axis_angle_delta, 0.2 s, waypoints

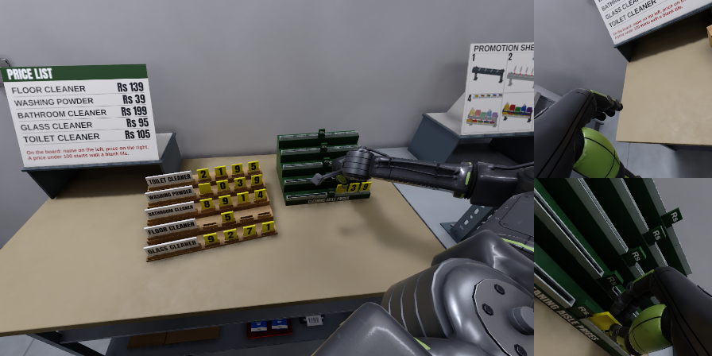R 386 -579 87, -6 -37 -93, 88 -46 13, 9, tips 15 34 124, 24 58 125, 7 58 126, -10 43 56, -22 42 51. L 450 275 335, 0 0 -100, -100 0 0, 96, tips 15 12 123, 21 -106 124, 4 -106 125, -13 -107 122, -28 -104 102. Base. Head -36 40. Camera 90 -51 569, 62 -45 -64, -59 -81 0

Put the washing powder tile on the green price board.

right position: 1.2 3.6 1.6; rotation: -0.58 0.80 0.18 0.1; gripper: 1.6; thumb: 0.0 -0.3 0.0; index: 0.0 0.5 0.0; middle: 0.0 0.5 0.0; ring: 0.0 -0.1 0.4; little: 0.0 -0.1 0.4
left position: 0.0 0.0 0.0; rotation: -0.58 -0.81 -0.01 0.1
base: 0.0 0.0 0.0
